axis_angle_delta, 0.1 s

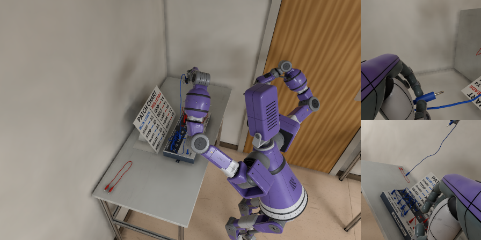R 286 -380 418, 17 21 -96, 58 77 27, 10, tips 18 29 107, 17 65 108, 7 44 74, -10 40 66. L 565 20 632, 82 5 -57, -7 100 0, 1, tips 18 -35 107, 20 -56 108, 7 -45 63, -11 -43 56. Base. Camera -112 956 1466, 43 -57 -70, -80 -60 -1

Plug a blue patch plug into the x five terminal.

right gripper: 1.1; thumb: -0.1 0.0 0.0; index: 0.0 -0.1 0.0; middle: -0.1 0.0 0.0; ring: 0.0 0.0 -0.1
left position: -0.4 2.7 0.0; rotation: 0.19 -0.98 0.00 0.7; gripper: 0.0; thumb: 0.1 -0.8 -0.3; index: 0.1 0.8 -0.5; middle: 0.0 0.0 0.0; ring: 0.0 0.0 0.0
base: 0.0 0.0 0.0
